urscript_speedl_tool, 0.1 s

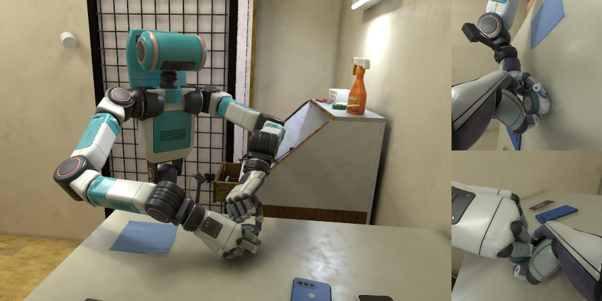R 64 405 668, 60 62 51, 65 0 -76, 39, tips 18 15 123, 23 69 123, 5 69 122, -8 29 64, -17 31 57. L 64 379 674, 27 88 -39, 82 0 57, 22, tips 19 -18 121, 14 -78 123, 7 -32 70, -8 -29 64, -17 -31 56. Camera 426, 1 27 96, 100 -2 0

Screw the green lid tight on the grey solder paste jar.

speedl(in_tool([0.000, 0.000, 0.000, 0.00, 0.00, 0.00]), a=5) # right
rq_move(189) # right
set_thumb([0.000, 0.000, 0.000]) # right
set_index([0.000, 0.000, 0.000]) # right
set_middle([0.000, 0.000, 0.000]) # right
set_ring([0.000, 0.000, 0.000]) # right
set_little([0.000, 0.000, 0.000]) # right
speedl(in_tool([0.000, 0.000, 0.000, 0.00, 0.00, 0.00]), a=5) # left
rq_move(235) # left
set_thumb([0.000, 0.000, 0.000]) # left
set_index([0.000, 0.000, 0.000]) # left
set_middle([0.000, 0.000, 0.000]) # left
set_ring([0.000, 0.000, 0.000]) # left
set_little([0.000, 0.000, 0.000]) # left
